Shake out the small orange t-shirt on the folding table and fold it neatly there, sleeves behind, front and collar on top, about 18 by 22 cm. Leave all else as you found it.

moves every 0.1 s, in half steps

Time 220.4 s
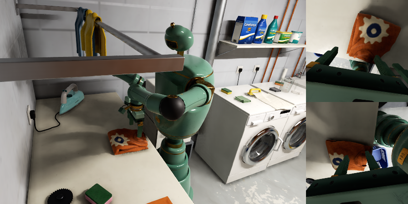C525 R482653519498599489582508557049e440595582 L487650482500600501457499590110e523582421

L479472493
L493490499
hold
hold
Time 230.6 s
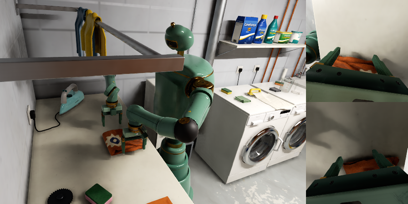C525 R450670521501600499592499538089e439601591 L488670465500600500408500462098e537600413

R510464504500498500500 L501462501
R511462506500498500504 L501462501
R511462506 L501462501
R513462504501498499503 L500460500500500500505
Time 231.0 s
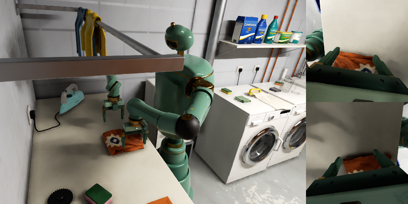C525 R453661522501600499592499539096e439596592 L488660465499600500408500462101e538595413

R513458504 L501460501
R516456504500498500504 L501460501e496472501
R516456507500498500500e500468500 L501458504
R516456507500498500503 L500456506500500500503
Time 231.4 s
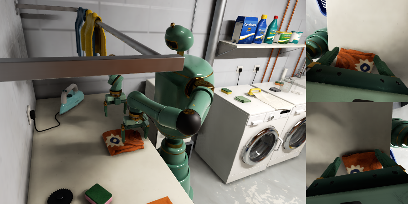C525 R455653523502600499591499541103e438591593 L488653466499600500408500462106e538590412

R517454506500498500500 L500456506
R518456504500498500504 L501458507
R518454504500498500500 L500452506
R518456504 L499452507
